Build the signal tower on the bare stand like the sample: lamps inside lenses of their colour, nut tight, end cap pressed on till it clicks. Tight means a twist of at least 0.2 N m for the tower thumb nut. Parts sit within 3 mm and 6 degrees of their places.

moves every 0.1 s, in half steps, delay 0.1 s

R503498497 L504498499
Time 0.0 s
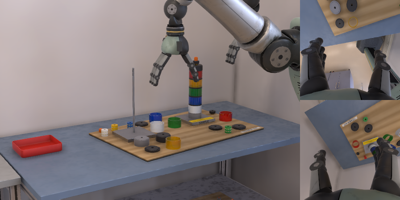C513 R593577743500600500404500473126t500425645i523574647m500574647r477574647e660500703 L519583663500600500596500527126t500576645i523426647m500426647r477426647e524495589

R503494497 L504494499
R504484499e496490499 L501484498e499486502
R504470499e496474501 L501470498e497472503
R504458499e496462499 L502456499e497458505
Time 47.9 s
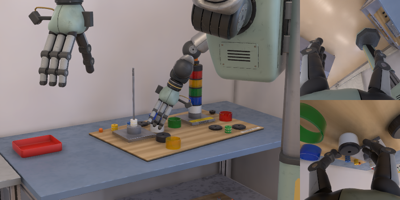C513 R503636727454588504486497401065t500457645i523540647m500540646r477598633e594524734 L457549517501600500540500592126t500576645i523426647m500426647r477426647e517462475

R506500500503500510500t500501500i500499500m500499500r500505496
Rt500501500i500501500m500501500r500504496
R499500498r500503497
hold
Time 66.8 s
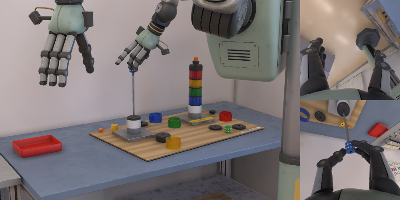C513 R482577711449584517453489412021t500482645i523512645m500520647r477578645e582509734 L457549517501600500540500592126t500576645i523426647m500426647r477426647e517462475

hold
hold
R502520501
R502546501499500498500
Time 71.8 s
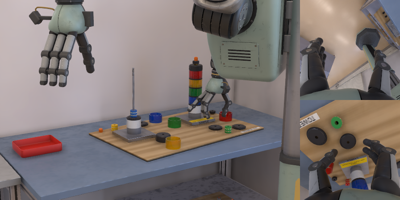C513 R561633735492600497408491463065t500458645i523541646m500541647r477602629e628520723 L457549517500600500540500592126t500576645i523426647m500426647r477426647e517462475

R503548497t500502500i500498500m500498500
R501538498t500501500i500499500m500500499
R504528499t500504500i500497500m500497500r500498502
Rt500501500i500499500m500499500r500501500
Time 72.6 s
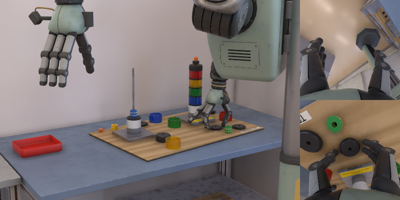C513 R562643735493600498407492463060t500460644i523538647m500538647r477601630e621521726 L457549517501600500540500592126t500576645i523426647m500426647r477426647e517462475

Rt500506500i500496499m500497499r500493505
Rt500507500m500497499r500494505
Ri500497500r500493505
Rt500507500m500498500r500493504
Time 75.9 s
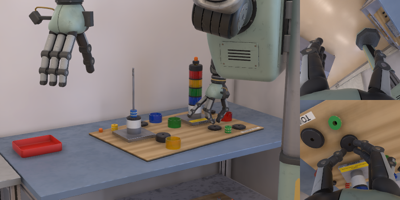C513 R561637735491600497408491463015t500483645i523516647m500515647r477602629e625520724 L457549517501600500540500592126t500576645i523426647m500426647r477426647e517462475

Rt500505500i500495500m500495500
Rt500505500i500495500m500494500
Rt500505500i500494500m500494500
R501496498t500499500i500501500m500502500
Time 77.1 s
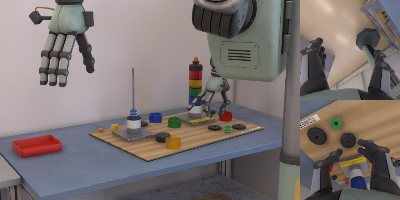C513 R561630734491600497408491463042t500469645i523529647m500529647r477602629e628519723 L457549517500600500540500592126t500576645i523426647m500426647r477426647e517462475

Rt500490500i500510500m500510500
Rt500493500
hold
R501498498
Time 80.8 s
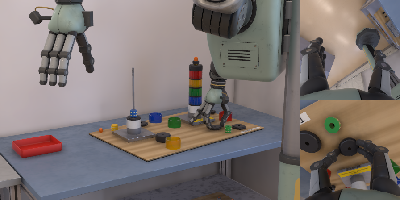C513 R560642734492600497408491463044t500464645i523524647m500526647r477592638e622521726 L457549517501600500540500592126t500576645i523426647m500426647r477426647e517462475

R498474501
R490454501
R464448505500494500500
R434454510500488500500
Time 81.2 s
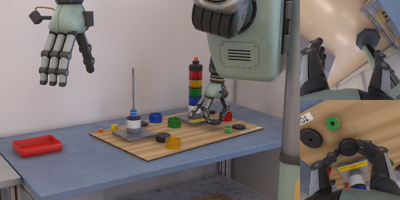C513 R559635734491600497408491463044t500464645i523524647m500526646r477592638e624520725 L457549517500600500540500592126t500576645i523426647m500426647r477426647e517462475

R412468512500482500500
R404480515500478500500
R406490520498476501500
R408492528498476501500e407500524
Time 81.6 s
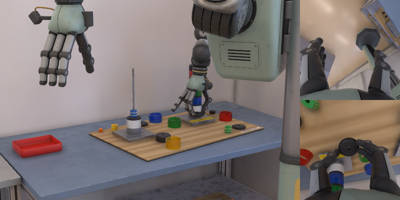C513 R540629737491600495414490450044t500464645i523524647m500526646r477592638e612521730 L457549517501600500540500592126t500576645i523426647m500426647r477426647e517462475

R411492536501474502500e403498519
R413492545501474502500e402498513
R420496552501476502500
R421496557501476502500
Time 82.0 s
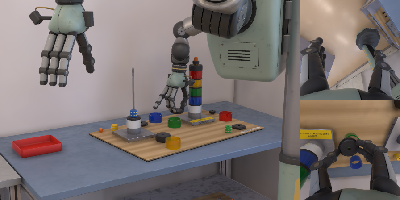C513 R520627746492599492425489434044t500464645i523524647m500526646r477592638e591521734 L457549517500600500540500592126t500576645i523426647m500426647r477426647e517462475

R428498558501478502500
R434500558500480500500
R449504545500486500500
R462506533501492502500
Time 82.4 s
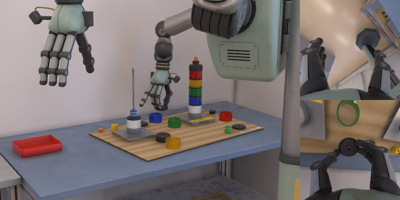C513 R505628758493599491437488424044t500464645i523524647m500526646r477592638e571522733 L457549517500600500540500592126t500576645i523426647m500426647r477426647e517462475

R482506518
hold
R502498499
hold
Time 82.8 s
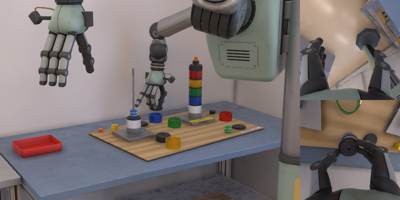C513 R501629762493599490438488422044t500464645i523524647m500526646r477592638e562524731 L457549517500600500540500592126t500576645i523426647m500426647r477426647e518462475

hold
hold
hold
R502500499
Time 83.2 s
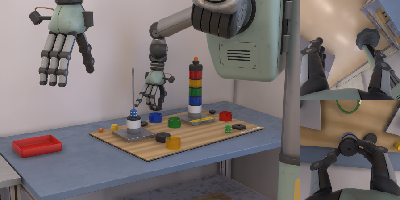C513 R501629762492599491438488422044t500464645i523524647m500526646r477592638e562524731 L457549517501600500540500592126t500576645i523426647m500426647r477426647e518462475

hold
hold
hold
R498510494
R496522489
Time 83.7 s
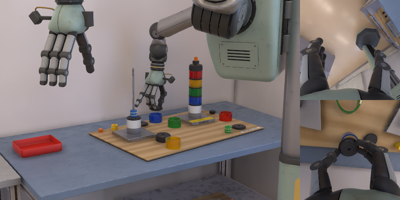C513 R501629762492599491438488422044t500464645i523524647m500526646r477592638e562524731 L457549517500600500540500592126t500576645i523426647m500426647r477426647e518462475

R499522490
R501516496
R502510499
R502506499500498500500t500504500i500495499m500497500
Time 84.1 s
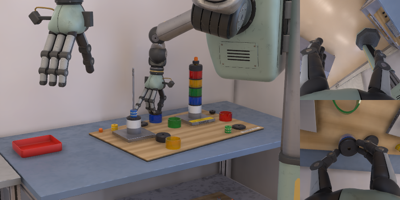C513 R500634760493599491438488422044t500464645i523524647m500526646r477592638e561527730 L457549517501600500540500592126t500576645i523426647m500426647r477426647e518462475

Rt500501500i500498500m500499500
R501502498t500499500i500501500m500501500
hold
Rt500499500i500502500m500502500
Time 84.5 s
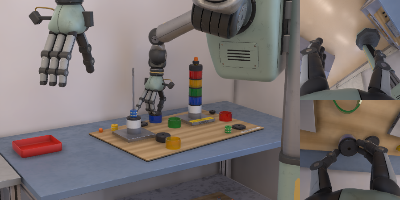C513 R500635761493599491439488422045t500463645i523524647m500526646r477592638e560527730 L457549517500600500540500592126t500576645i523426647m500426647r477426647e518462475

Rt500499500i500502500m500502500
Rt500496500i500504500m500504500
Rt500493500i500510500m500511500r500503497
R504500499502500501500t500490500i500519499m500518500r500506495
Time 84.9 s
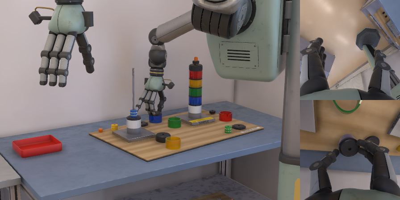C513 R500635760493599490439488422049t500461645i523526647m500528646r477592638e560527730 L457549517501600500540500592126t500576645i523426647m500426647r477426647e518462475

R505502496512502511500i500519499m500518500r500505496
R507500496523504520500t500495500i500510500m500508500
R508498493528504525500t500499500i500502500m500501500e587490517
R508498491529504527500t500502500i500497500r500508493e579492512
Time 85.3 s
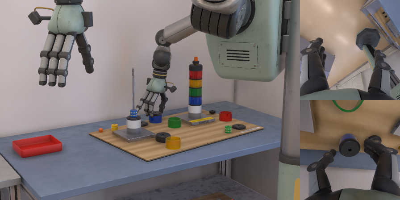C513 R501635760483599502438491422073t500453645i523544646m500545646r477595636e570527732 L457549517501600500540500592126t500576645i523426647m500426647r477426647e518462475

R506502492527502527500t500501500i500499500m500499500
R506504494527502525500t500505500i500497500m500497500r500506495
R505504494528502525500t500501500i500499500m500498500r500505495
R506504494527500525500t500504500i500498500m500496500
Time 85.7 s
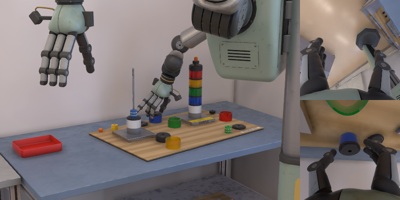C513 R501636760466591522438496422069t500456645i523541646m500542646r477599632e585526734 L457549517501600500540500592126t500576645i523426647m500426647r477426647e517462475

R507502496515500516500t500503500i500497500r500502498
R504500499506500506500t500501500i500499500m500499500r500503497
Rt500502500i500498500m500499500
Rt500501500i500500501r500503498
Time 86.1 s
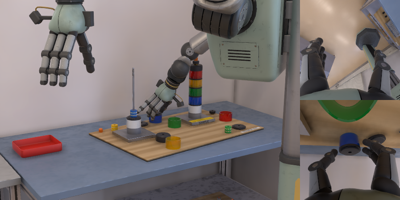C513 R502636759457585531438498421064t500458645i523539646m500540646r477599633e592527733 L457549517500600500540500592126t500576645i523426647m500426647r477426647e517462475

R501498498t500502500i500498500m500498500r500504496
Rt500505500i500495500m500495500
R502500499
Rt500505500i500495500m500495500
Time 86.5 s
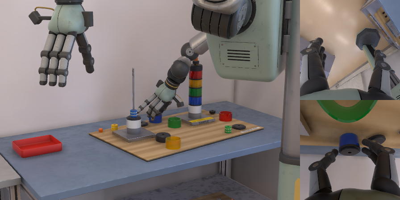C513 R502637759457585531438498421059t500460645i523537647m500537646r477602630e592527733 L457549517500600500540500592126t500576645i523426647m500426647r477426647e517462475

R501500498t500505500i500495500m500495500
Rt500505500i500495500m500495500
Rt500500499i500495500m500500501
Rt500499500i500495500
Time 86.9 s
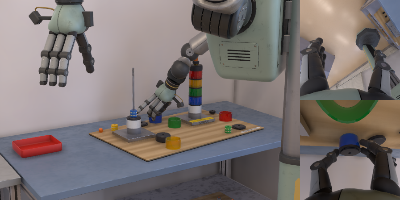C513 R502637759457585531438498421052t500464645i523531647m500534647r477603629e592527733 L457549517501600500540500592126t500576645i523426647m500426647r477426647e517462475

Ri500495500
Ri500495500m500499499
Rt500504500i500498500m500496499r500499501
Rt500509499i500497499m500494499r500497503
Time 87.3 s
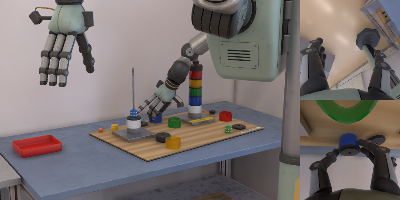C513 R502637759457585531438498421054t500462645i523528647m500534647r477603629e592527733 L457549517501600500540500592126t500576645i523426647m500426647r477426647e517462475

Rt500512498i500495498m500492499r500494505
Ri500494498r500494505
Rt500511498i500492498m500491498r500494505
R500494500r500494505
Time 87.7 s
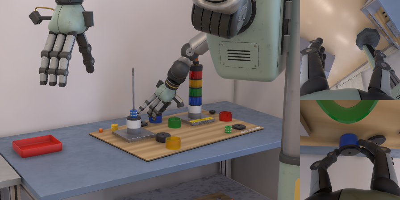C513 R502637759457585531438498421051t500465645i523528646m500533647r477597633e592527733 L457549517501600500540500592126t500576645i523426647m500426647r477426647e517462475

R499468498r500493505
R498436492r500493504
R494412481500498500500r500493504
R491402471500496500500r500493504
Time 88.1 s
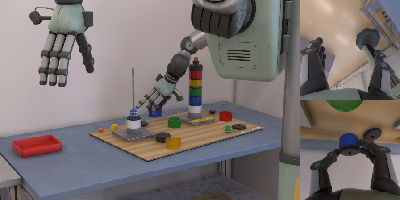C513 R501628758457585531438498421050t500465645i523528646m500533646r477589639e595525733 L457549517501600500540500592126t500576645i523426647m500426647r477426647e517462475

R487400464500496500500r500493504
R484402461500494500500r500493504
R481404458500494500500r500493503
R480404454500494500500
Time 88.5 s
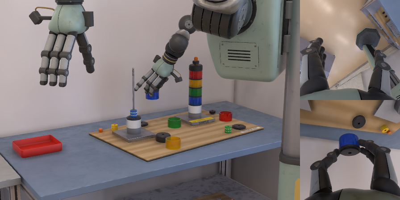C513 R498607751456585530442498419050t500465645i523528646m500533646r477582643e601520733 L457549517501600500540500592126t500576645i523426647m500426647r477426647e517462475

R479404452499492498500e484478503
R480404450499492498500e478476505
R479408446500492500500e472476504
R476414441500494500500e464476505
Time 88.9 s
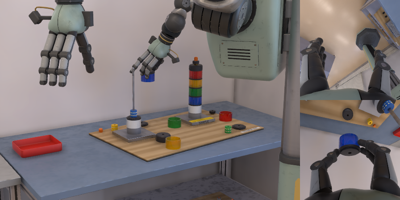C513 R494587740454585527446498416050t500465645i523528646m500533646r477578645e600516733 L457549517500600500540500592126t500576645i523426647m500426647r477426647e517461475

R471420433499494498500e451472504
R469430426499494498500e445468504
R467440418500494500500e435466501
R465456412500494500500e428460497
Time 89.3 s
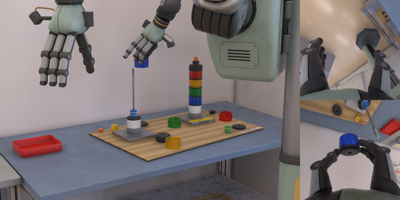C513 R488570726453585525450498413050t500465645i523528646m500533646r477578645e591511734 L457549517501600500540500592126t500576645i523426647m500426647r477426647e517462475

R470488421499496498500e429466494
R477518440499496498500e444482494
R488538466
R499542490
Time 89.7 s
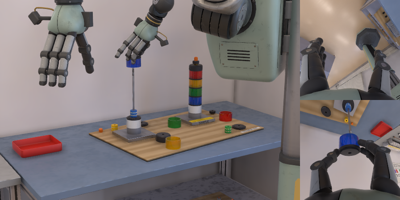C513 R481570711453585524453498412050t500465645i523528646m500533646r477578645e577504733 L457549517501600500540500592126t500576645i523426647m500426647r477426647e517462475

R504528501
hold
hold
hold
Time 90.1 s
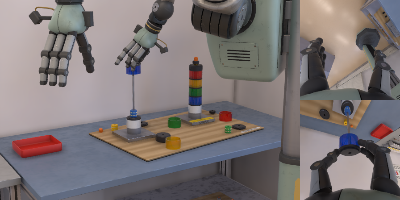C513 R481575711453585523453498412050t500465645i523528646m500533646r477578645e576506733 L457549517500600500540500592126t500576645i523426647m500426647r477426647e518462475

hold
hold
R502500499
R501504498
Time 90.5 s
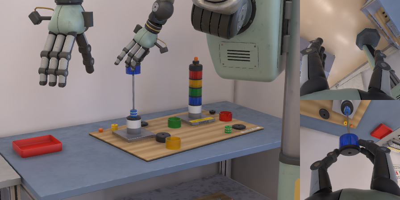C513 R481575710453585523453498412050t500465645i523528646m500533646r477578645e576506733 L457549517501600500540500592126t500576645i523426647m500426647r477426647e517462475

R501506498
R502508499
R502506499
R502504499
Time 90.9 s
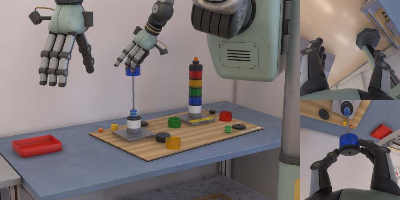C513 R481577710453585523453498412050t500465645i523528646m500533646r477578645e575507733 L457549517501600500540500592126t500576645i523426647m500426647r477426647e517462475

R502504499
R504504499
R504504499
R502502499
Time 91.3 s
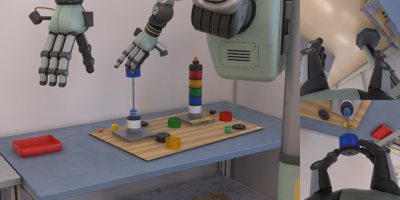C513 R481578710453585523453498412050t500465645i523528646m500533646r477578645e575507733 L457549517501600500540500592126t500576645i523426647m500426647r477426647e517462475

R502502499
R502504499
R502506499
R502508499
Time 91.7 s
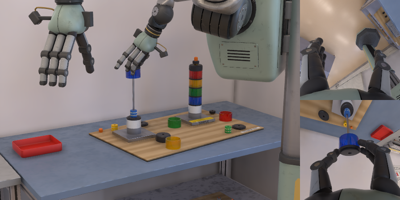C513 R481579710453585523453498412050t500465645i523528646m500533646r477578645e575508733 L457549517501600500540500592126t500576645i523426647m500426647r477426647e517462475

R502506499
hold
hold
R504504499
R504514501
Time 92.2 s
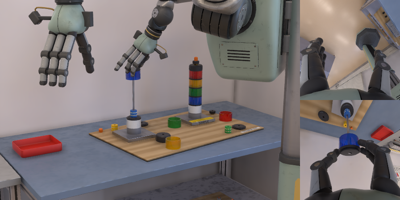C513 R481580710453585523453498412050t500465645i523528646m500533646r477578645e575508733 L457549517501600500540500592126t500576645i523426647m500426647r477426647e517462475

R502536501
R502558499
R502574499502500499500e489524499
R502580499e487528500
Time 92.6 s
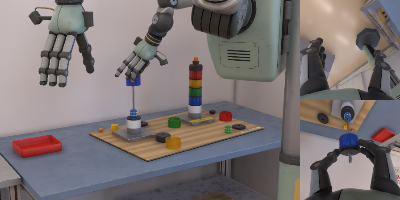C513 R481588710453585523453498412050t500465645i523528646m500533646r477578645e575512733 L457549517501600500540500592126t500576645i523426647m500426647r477426647e517462475

R502582499501500502500e492530500
R504584499
R504578499
R504566499
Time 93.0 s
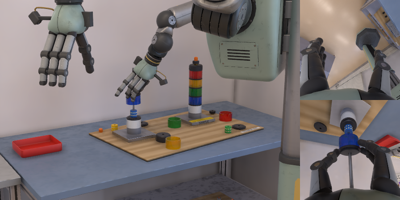C513 R481607710453585524453499412050t500465645i523528646m500533646r477578645e572518733 L457549517501600500540500592126t500576645i523426647m500426647r477426647e517462475

R504548499
R504530499
R504514499
hold
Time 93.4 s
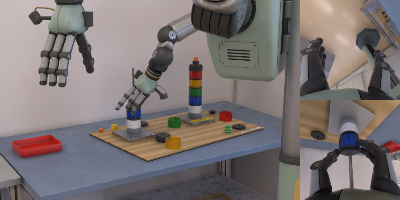C513 R481618710453585524453499412050t500465645i523528646m500533646r477578645e571523733 L457549517501600500540500592126t500576645i523426647m500426647r477426647e517462475

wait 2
R502502499t500508498i500495499m500494499
Rt500503500i500498500m500498500
R502504499t500499500i500501500m500501500
hold
